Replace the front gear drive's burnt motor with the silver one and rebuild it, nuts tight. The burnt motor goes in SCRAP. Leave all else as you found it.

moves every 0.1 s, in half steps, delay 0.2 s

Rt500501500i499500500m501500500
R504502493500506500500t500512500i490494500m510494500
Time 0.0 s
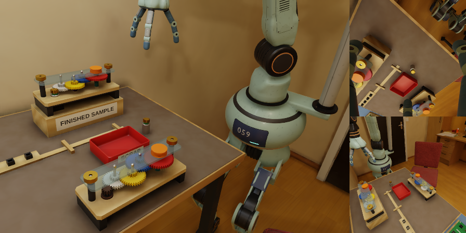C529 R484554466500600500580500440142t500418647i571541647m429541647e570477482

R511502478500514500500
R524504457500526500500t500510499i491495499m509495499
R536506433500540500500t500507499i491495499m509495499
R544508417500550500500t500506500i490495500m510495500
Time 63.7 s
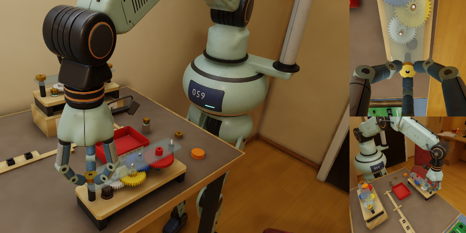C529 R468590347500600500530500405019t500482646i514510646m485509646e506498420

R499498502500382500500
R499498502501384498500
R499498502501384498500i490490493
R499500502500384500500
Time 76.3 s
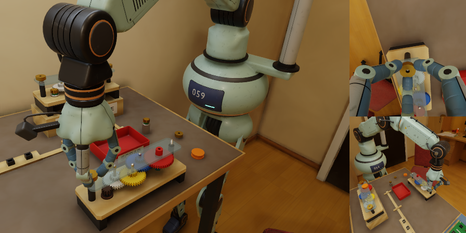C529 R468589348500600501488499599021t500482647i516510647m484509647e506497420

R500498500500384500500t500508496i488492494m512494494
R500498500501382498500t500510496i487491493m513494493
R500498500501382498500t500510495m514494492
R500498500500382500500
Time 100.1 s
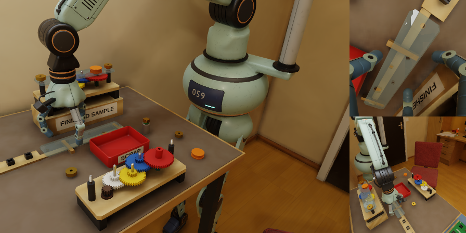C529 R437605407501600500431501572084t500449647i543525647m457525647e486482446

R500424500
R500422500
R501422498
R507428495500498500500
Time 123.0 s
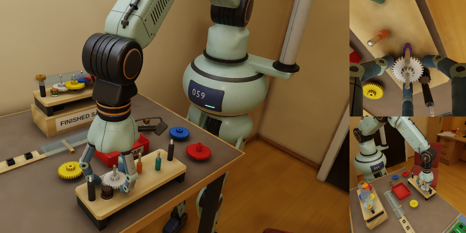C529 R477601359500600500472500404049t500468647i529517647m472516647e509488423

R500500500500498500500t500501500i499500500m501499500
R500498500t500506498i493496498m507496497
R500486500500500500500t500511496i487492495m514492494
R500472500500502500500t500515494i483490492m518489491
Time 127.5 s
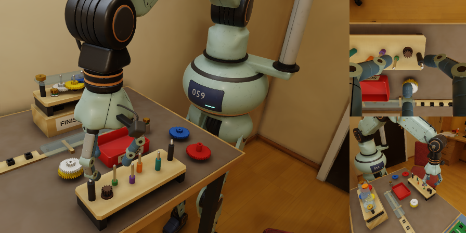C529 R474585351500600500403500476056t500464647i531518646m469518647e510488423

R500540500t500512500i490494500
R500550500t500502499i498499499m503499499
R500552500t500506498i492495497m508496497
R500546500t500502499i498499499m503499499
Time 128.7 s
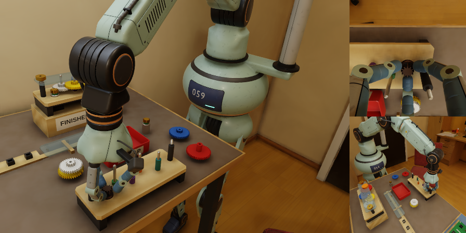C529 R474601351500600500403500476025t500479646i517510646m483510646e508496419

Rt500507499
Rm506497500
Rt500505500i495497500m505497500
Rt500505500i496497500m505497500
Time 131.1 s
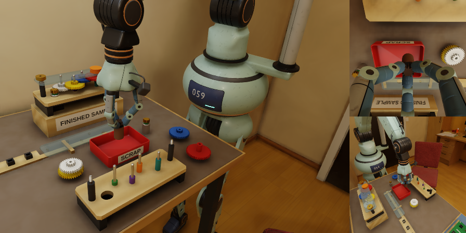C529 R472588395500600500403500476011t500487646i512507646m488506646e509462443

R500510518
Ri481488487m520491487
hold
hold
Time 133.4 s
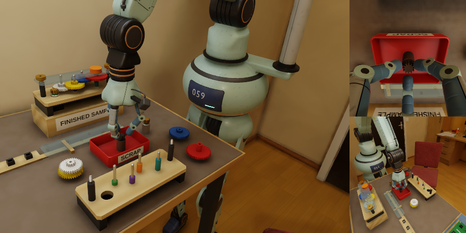C529 R472600404499600499403499476025t500480646i518510647m483510647e504466443

R544498577
R544504577503500500500
R541506569
R531506553
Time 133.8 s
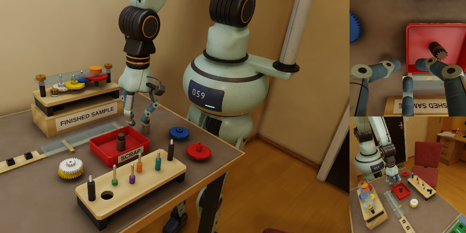C529 R481597419499600499403499476028t500478646i519511647m481511647e508458450

R520504532501500498500
R508502515
hold
hold
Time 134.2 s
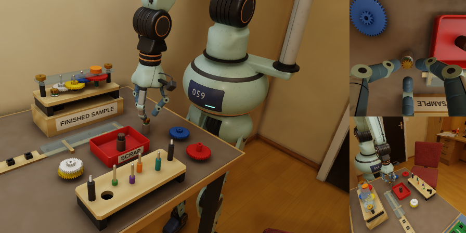C529 R487598428500600500403499476028t500478646i519511647m481511647e510455453

hold
R498512499
R496524499
R497526500
R500522500
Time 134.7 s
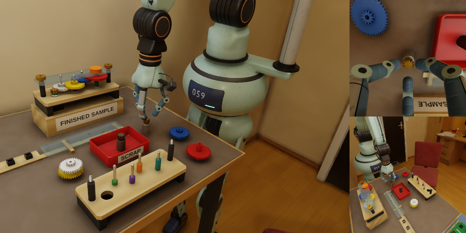C529 R487599428500600500403500476028t500478646i519511647m481511647e509455453

R501514498
hold
hold
hold
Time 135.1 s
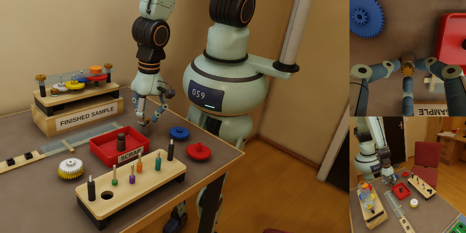C529 R486604428500600500403500476028t500478646i519511647m481511647e507459450

Rt500505500i496498500m504497500
hold
Ri496498500m504497500
Rt500505500i496497500m505497500
Ri496497500m505497500
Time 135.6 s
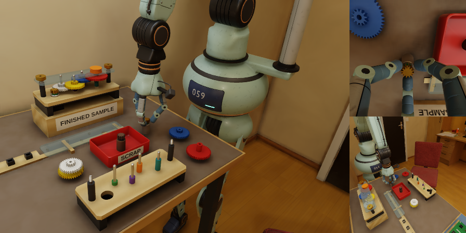C529 R486604428500600500403500476021t500482646i517510647m484509647e507459450

R500498500500498500500t500505500i496497500m505497500
R498486499500500500500t500499500i495497500m501500499
R498470493t500506497i492496496m508495495
R496450468t500512494i486492491m516491490
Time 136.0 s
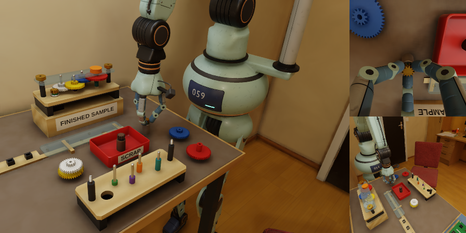C529 R486603428500600500403500475014t500485647i514508647m487507648e507458450

R491440440t500514493i485492490m517491490
R487444420t500514492i484491489m518490489
R485452406t500515492i482490489m519489488
R485460403t500515492i482489488m520488487
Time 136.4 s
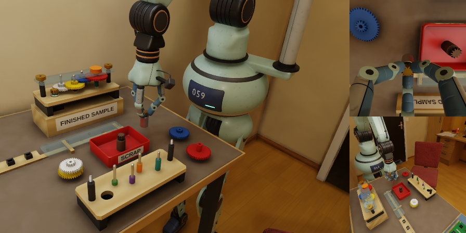C529 R485592419500600500403500476011t500486646i512507646m488507646e512454453

R484464402
R483462399
R485462398
R485466398
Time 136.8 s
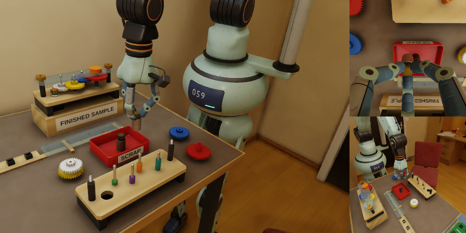C529 R482584398500600500403500476011t500487646i512507646m488507646e514456448

R485470400
R483478399
R483486396
R483494399
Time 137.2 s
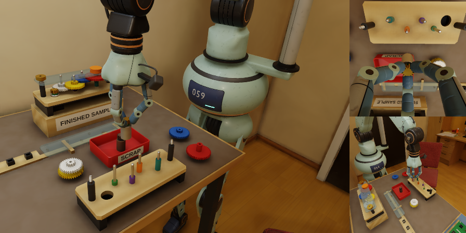C529 R478576376500600501403500476011t500487646i512507646m488507646e514463440

R484498405
R489500427
R494500455
R497500479
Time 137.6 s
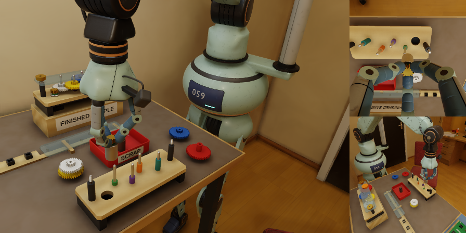C529 R475575355500600501403501476011t500487646i512507646m488507646e511477428

R498500493
hold
hold
R500514500499500502500
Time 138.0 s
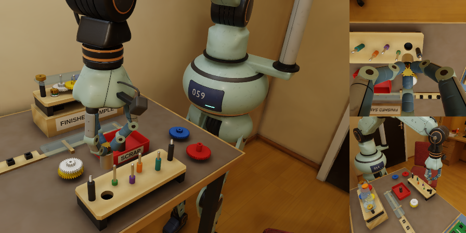C529 R474575351500600500403500476011t500487646i512507646m488507646e511483424

R500532500497500503500
R500550500
R500560500m519487487
R500558500
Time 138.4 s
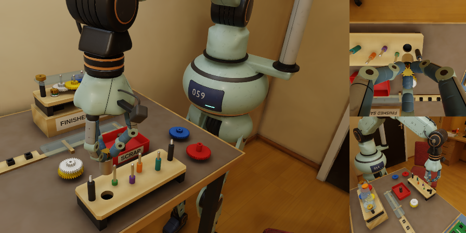C529 R474580351499600499403499476011t500487646i512507646m488507646e511484424

R500548500
R500534500
R500520500
R499514502
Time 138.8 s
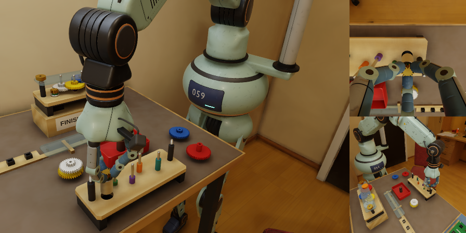C529 R474591351499600499403499476011t500487646i512507646m488506646e510489422

R500512500
R500506500
R500502500
hold
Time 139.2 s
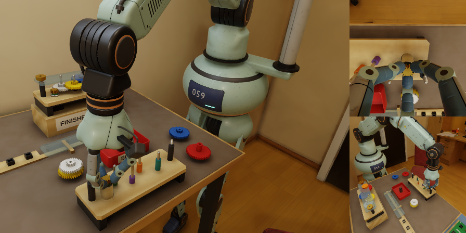C529 R474595351499600499403499476011t500487646i512507646m488506646e509492421

hold
R500510500
R500520500
R500524500
R500524500
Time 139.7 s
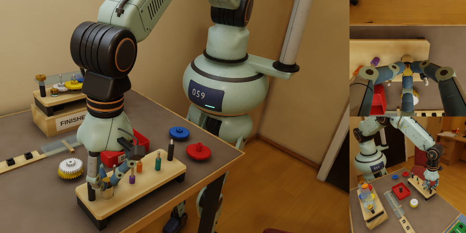C529 R474596351499600499403499476011t500487646i512507646m488506646e509492421

R500520500
R500512500
R500506500
hold
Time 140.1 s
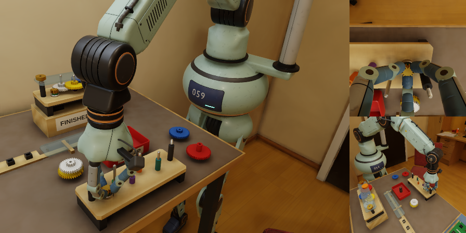C529 R474601351499600499403499476011t500487646i512507646m488506646e508495420

hold
Rt500508496i491494494m510493494
Rt500499500i499500500m501500500
Rt500498500i502501500m498501500
R500500500t500496500i503502500m497502500
R500486500t500490500i509505500m491505500
R500466500t500479500i520511500m481511500
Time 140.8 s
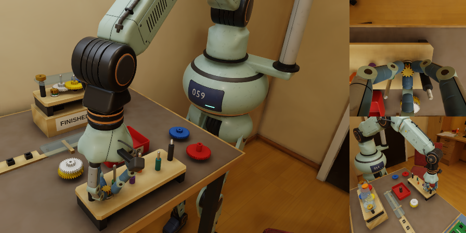C529 R474601351499600499403498476015t500484646i513508646m486507647e508495420

R500442500t500483500i516509500m484510500
R497430503500496500500i510506500m490506500
R482436518502478501500
R460452537503454500500
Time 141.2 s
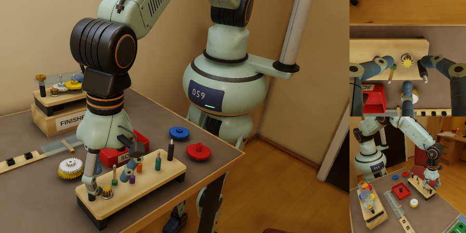C529 R474592351499600499403498475052t500465646i530517646m471517647e509491421

R439476556501430498500
R424496567501414498500
R419516573504408498500
R426534568504412498500
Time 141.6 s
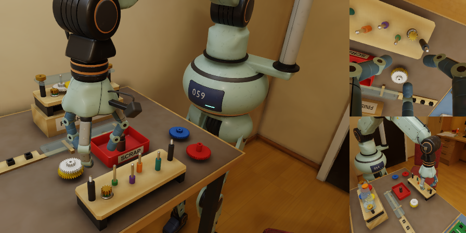C529 R464584360499600499421498439055t500464646i531518646m469518647e506483427

R443558554501430498500
R463570534500456500500
R480564517502478501500
R495542503
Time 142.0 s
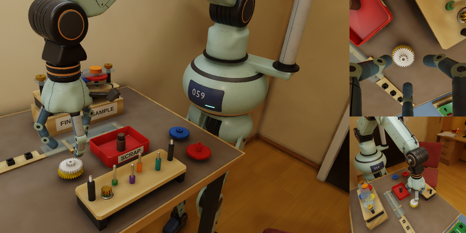C529 R450593373500600500466500406055t500464646i531518646m469518647e497485432

R500522500
hold
hold
hold
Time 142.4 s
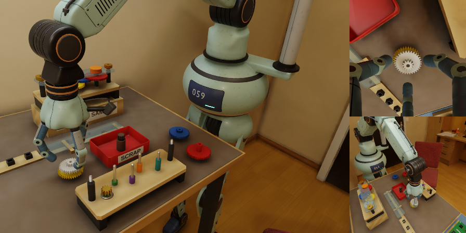C529 R448601375500600501472500404055t500464646i531518646m469518647e494490431

R501512498
R503524497
R501528498
R500524500
R500516500
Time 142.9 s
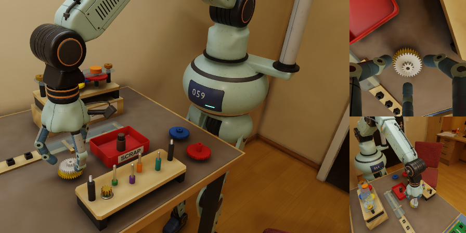C529 R449604374500600501472500404055t500464646i531518646m469518647e494492430

hold
hold
hold
Rt500504500i496498500m505497500
hold
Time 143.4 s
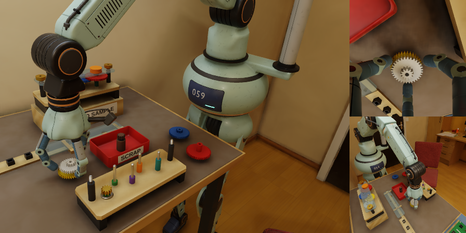C529 R449607374500600501472500404055t500464646i531518646m469518647e494494430

Rt500504500i496498500
R500500500500498500500t500504500i496498500m505497500
Rt500504500i496498500m505497500
R500498500t500499500i500499500m501499499
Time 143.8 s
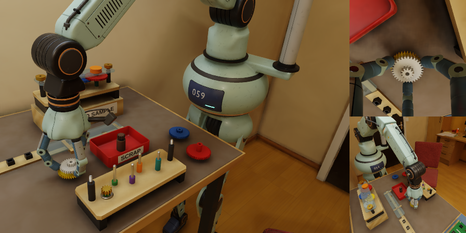C529 R449607374500600501472500404047t500468646i527516646m474515647e494494430

R500486500t500504499i494496498m507496497
R500472500500502500500t500510497i487493495m513493494
R502460501t500514495i483491493m517491493
R502454501m516491493
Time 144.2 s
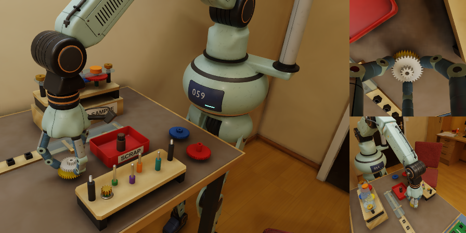C529 R449605374500600500473500404044t500469647i526515646m475514646e494493430

R501448498
R508446497
R531446482i485490493
R556448469
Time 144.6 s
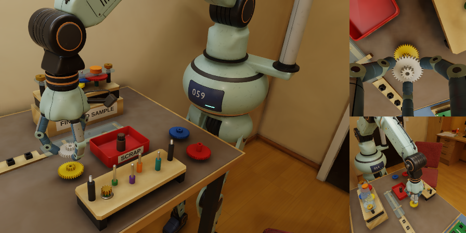C529 R449595374499600500472500404042t500470646i525515646m476514646e496487432

R575458459
R584472454
R586488452
R579502454
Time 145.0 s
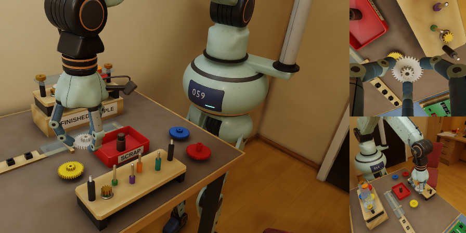C529 R462585367499600500472500404041t500470646i525515646m476514646e503480431

R553514469
R526522485
R507516495
R501506498i486489494m515491494
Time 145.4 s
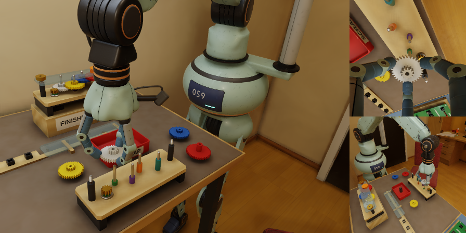C529 R476586359499600501472501404041t500470646i525515646m476514646e510480427

hold
hold
R497508500500504497500
R497516500501506496500
R498518499
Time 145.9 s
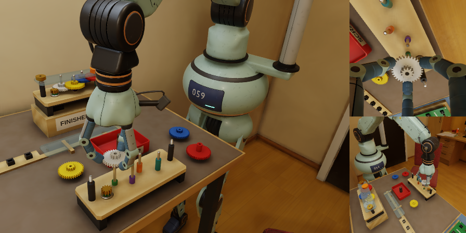C529 R477587359500600501472500404042t500470646i525514646m476513646e511481426

R498516499500502500500
R500514500500502500500
R500512500
R500508500
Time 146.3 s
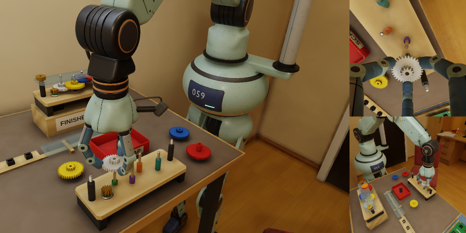C529 R476591358502600501469501405042t500470646i525514646m476513646e509484425

hold
hold
hold
R500512500
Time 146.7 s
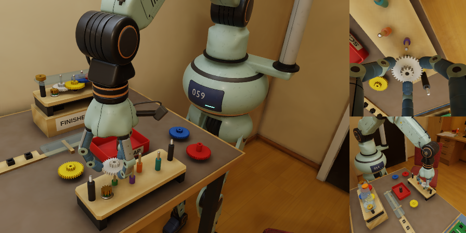C529 R476592358502600501469502405042t500470646i525514646m476513646e509485424

R500524500
R500534500
R500536500
R500530500
